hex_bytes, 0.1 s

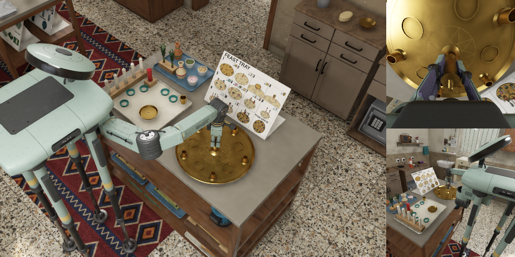R 119 1493 1134, 1 100 0, 12 0 99, 25. Base. Camera 2377, 0 78 63, 100 -1 0

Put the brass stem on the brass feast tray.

8008008008007FEA88DF0800800800
